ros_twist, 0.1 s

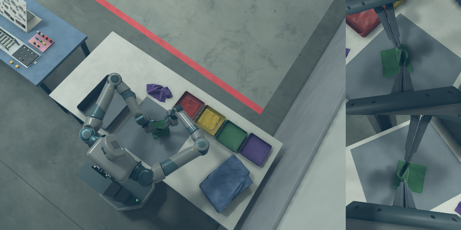R 525 -92 900, -34 13 -93, 56 82 -9, 2. L 439 -28 907, 18 -28 -94, -67 -73 9, 2. Base. Camera -36 -429 2976, 30 16 -94, 58 -81 5

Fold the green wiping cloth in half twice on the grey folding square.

right_twist: {linear: {x: 0.013, y: 0.012, z: -0.011}, angular: {x: -0.31, y: 0.07, z: -0.41}}
right_gripper: {position: 0.000}
left_twist: {linear: {x: 0.006, y: 0.025, z: -0.014}, angular: {x: -0.10, y: 0.18, z: 0.37}}
left_gripper: {position: 0.003}
cmd_vel: {linear: {x: 0.000, y: 0.000}, angular: {z: 0.00}}
